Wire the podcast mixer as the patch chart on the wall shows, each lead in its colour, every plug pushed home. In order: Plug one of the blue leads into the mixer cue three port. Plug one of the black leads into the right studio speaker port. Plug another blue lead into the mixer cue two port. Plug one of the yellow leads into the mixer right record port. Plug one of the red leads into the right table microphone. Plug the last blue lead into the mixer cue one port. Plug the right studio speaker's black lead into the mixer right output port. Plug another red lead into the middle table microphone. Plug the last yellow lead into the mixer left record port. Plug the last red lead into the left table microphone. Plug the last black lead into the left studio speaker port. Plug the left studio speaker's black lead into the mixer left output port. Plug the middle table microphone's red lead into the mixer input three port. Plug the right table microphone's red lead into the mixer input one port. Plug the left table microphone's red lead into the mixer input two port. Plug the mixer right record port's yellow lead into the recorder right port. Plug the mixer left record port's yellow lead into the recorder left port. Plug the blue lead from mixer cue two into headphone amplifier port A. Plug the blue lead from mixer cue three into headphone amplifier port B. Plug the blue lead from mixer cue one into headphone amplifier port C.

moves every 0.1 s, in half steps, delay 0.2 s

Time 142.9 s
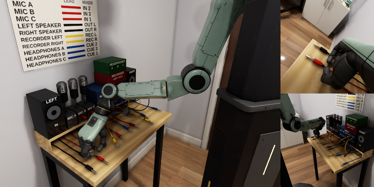C524 R458632395501600500439500421005t523539629i524574631m508553589r486549580e555554413

R500508500
hold
hold
Rt500503500i500497501
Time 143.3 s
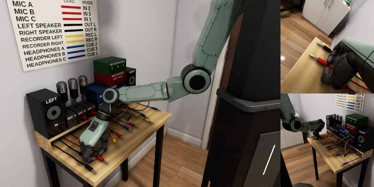C524 R458636394501600500439500421005t523539629i524573630m508553589r486549580e555554413

Rt499504500i500496501
Rt500504500i501495501
Rt500504500i501495500
Rt500503500i500495500
Rt500503500i500495500
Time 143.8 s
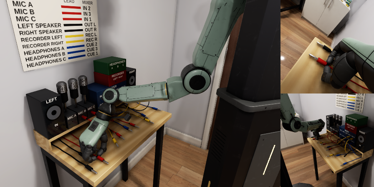C524 R458636394500600500439500421000t522543629i524570631m508553589r486549580e555554413

Rt500501498i500499499r500500499
Rt501506496i501494497m500500497r500500497
Rt501510495i502490495m500500496r500500496
Rt501510495
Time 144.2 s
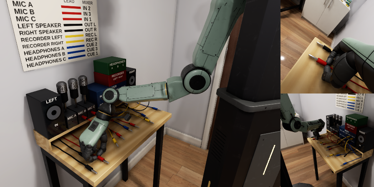C524 R458636394500600500439500421000t522544630i525566631m508552589r486549580e555554413

Rm500500496r500500497
Rm500500496r500500497
Rm500500496r500500497
Rm500500496r500501497
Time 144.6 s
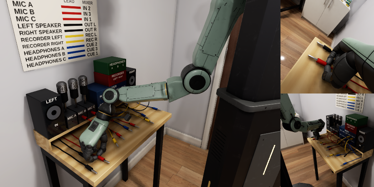C524 R458636394501600500439500421000t522545628i525565630m508553585r487549576e555554413

Rm500500496r500501497
R502498498
R505492497500502500500m500500497r500501497
R512482491500508500500
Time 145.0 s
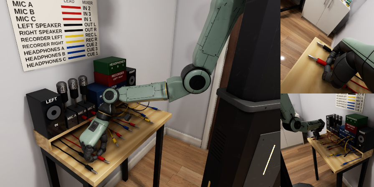C524 R458636394501600500439500421000t522545628i525565630m508553580r486549572e555554413

R522472483502516498500m500501498r500501497
R525466479505528495500
R521468478506540493500
R514472483504546493500
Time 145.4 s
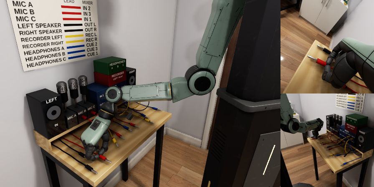C524 R461633392501600501434501425000t522545628i525565630m508553577r486551569e561556412

R502478492502548492500
R491482502500552492500
R484484507500554490500
R481486510500556490500
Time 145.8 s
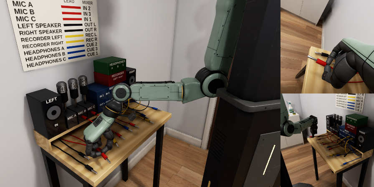C524 R465626389508600502413508452000t522545628i525565630m508554576r486551567e569557411

R477486511498560491500
R476486513496562491500
R475484513496564491500
R472484514495566493500
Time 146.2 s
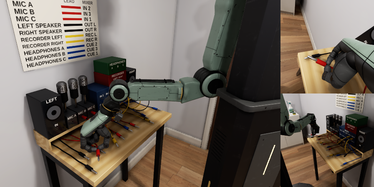C524 R461623391515599496401515493000t522545628i525565630m508554576r486551567e567556410

R474486517494568492500
R475486519489570493500
R477486521489570495500
R481488522488570497500
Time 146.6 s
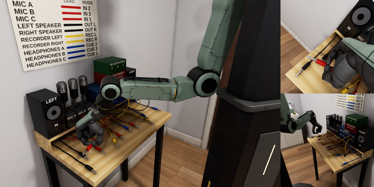C524 R455620393516597483411522541000t522545628i525565630m508554576r486551567e560555408

R481488522485570501500
R482490525485570503500
R482490527487570505500
R482492527486570507500
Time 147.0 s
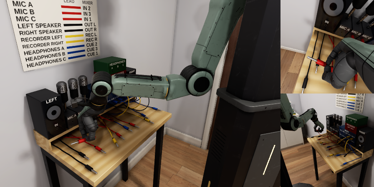C524 R450617398503594467445529578000t522545628i525565630m508554576r486551567e553554407

R482492525488570509500
R486494526490570510500
R488500526489568512500
R490506524491568514500
